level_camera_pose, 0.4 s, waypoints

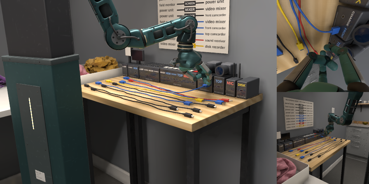R 251 291 1195, 56 82 13, 80 -58 19, 19, tips 0 29 105, 11 6 153, -11 6 152. Base. Camera 355, -1 26 97, 100 5 0
R563573549556582513580442519019t500500500i500500500m500500500 B500500500

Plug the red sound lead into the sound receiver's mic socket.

R569573543556582487580442483019t500499499
